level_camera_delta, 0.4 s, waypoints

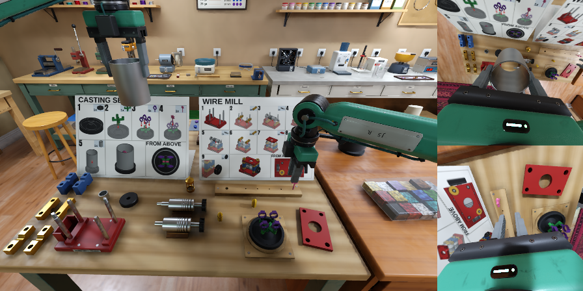R 227 403 442, 0 100 -1, -2 -1 -100, 22. L -219 111 492, 0 100 1, 100 0 -9, 76. Base. Camera 1366, 0 55 83, 100 0 0

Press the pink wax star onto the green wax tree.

R525535526501500500500 L500499500500500500490 B500500500
